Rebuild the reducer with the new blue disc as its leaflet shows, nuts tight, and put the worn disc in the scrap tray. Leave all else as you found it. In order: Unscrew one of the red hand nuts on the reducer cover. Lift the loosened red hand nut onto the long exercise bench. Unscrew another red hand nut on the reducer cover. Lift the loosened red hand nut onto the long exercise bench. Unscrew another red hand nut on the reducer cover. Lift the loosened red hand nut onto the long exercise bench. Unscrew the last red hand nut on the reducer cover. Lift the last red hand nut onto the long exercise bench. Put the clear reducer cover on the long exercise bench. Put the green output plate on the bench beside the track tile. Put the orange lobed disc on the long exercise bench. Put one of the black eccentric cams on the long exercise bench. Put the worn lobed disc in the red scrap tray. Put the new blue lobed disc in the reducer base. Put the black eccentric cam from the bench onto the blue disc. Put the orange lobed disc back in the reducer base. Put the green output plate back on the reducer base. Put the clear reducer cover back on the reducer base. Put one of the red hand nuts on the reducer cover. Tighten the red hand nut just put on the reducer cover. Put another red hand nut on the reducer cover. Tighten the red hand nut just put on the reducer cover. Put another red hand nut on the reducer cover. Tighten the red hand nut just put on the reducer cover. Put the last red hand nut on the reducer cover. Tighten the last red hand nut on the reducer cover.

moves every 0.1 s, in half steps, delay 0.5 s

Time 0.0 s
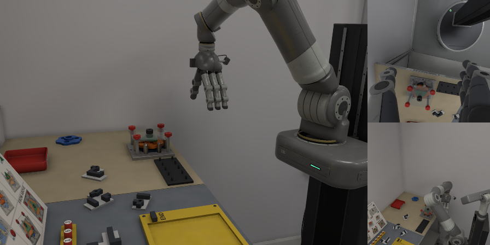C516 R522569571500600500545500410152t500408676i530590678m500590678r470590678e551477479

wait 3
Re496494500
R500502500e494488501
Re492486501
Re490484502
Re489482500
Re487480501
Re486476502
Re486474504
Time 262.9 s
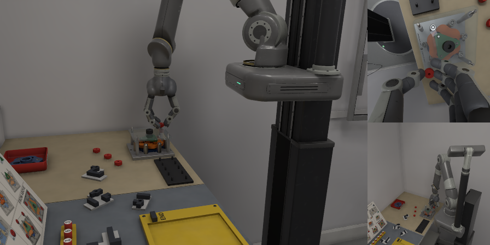C516 R481592573500600500402500517019t500479675i530513676m500521678r470513676e512430560

R499500498500612500500
R499502498500612500500
R500502500500612500500e484508466
R497500500500610500500
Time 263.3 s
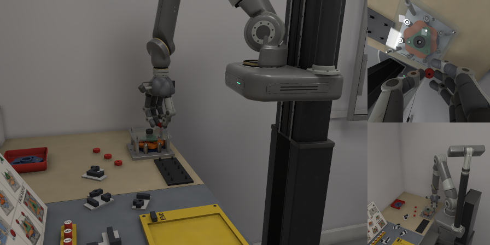C516 R481592573500600500440500580019t500479675i530513676m500521678r470513676e509430553

R498502501500610500500
R498502501500612500500
R498502501500612500500
R500502500500612500500
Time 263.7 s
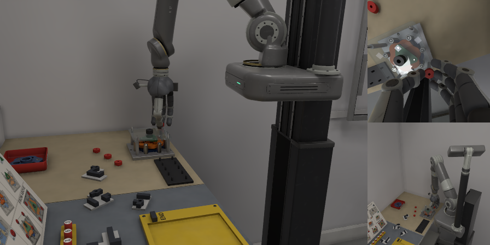C516 R481592573500600500523500597019t500479675i530513676m500522678r470513676e505431545

R500502500500612500500
R498502501500612500500
R498502501500610500500
R500502500500610500500e482528452
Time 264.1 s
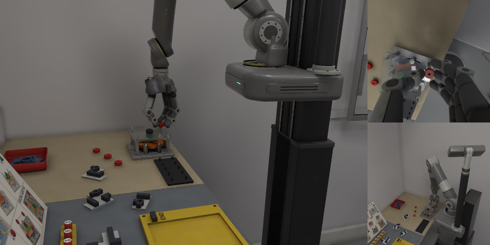C516 R480592573500600500593500537019t500479675i530513676m500522678r470513676e500434533

R500502500500606500500m500487496
R500502500499584498500
R500502500500556500500
R500502500500526500500
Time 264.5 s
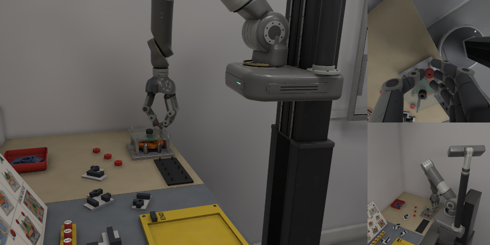C516 R481592573500600500593500463019t500480675i530513676m500522678r470513676e497438524

R498500501500506500500
hold
hold
R500500500500500500500
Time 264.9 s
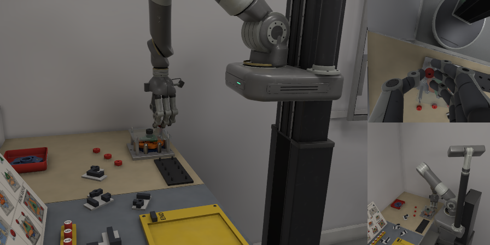C516 R481592574500600500542500409019t500480675i530513676m500522678r470513676e493445513

hold
hold
hold
R500500500500500500500
hold
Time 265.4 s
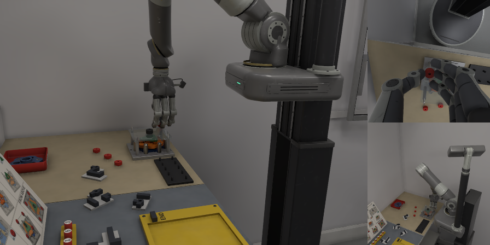C516 R481592574500600500539500408019t500480675i530513676m500522678r470513676e493446513

hold
hold
Rt500507498
R500500500500494500500t500503499m500494498
R497500500500490500500t500499500m500501500
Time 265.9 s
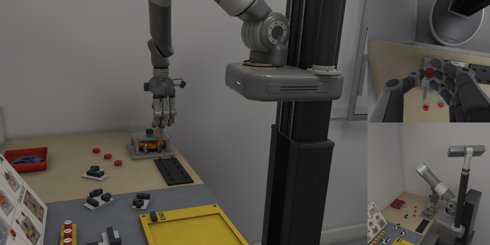C516 R481592574500600500538500407019t500480675i530513676m500522678r470513676e493446513

R497502500499482498500t500498500i500502500m500502500r500502500
R499502498499468498500t500497500i500503500m500502500r500503500
R500500500500434500500t500496500i500505500m500503500r500505500
R502500499500402500500t500494500i500509501m500505500r500508501
R502500499500388500500i500509501m500504499r500508501
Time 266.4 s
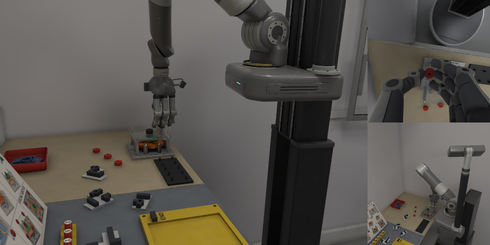C516 R481592574499600500539500408020t500479676i530513676m500522678r470513676e493446513

R500500500500386500500i500507501m500501499r500507501
R499500498500388500500i500504501m500498499r500505501
R500498497500388500500m500498500r500503501
R502498499500388500500i500502501m500498500
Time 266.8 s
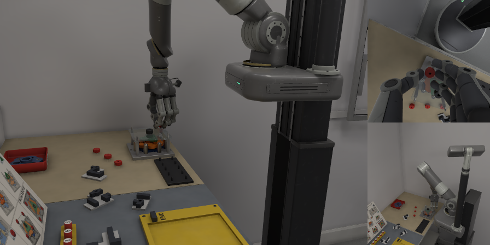C516 R480592574500600500570500429027t500476676i530516676m500526679r470517676e494443516

R502500499498388501500
R502500499498388501500
R502500499500386500500e523484554
R502500499500386500500
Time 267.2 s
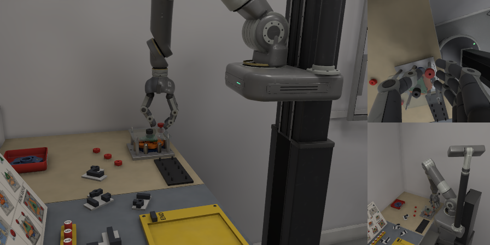C516 R480592573500600500598500519032t500472676i530525678m500527678r470525677e499436529

R503500500500388500500
R503498500500388500500
R502498499500388500500
R501500502497390500500
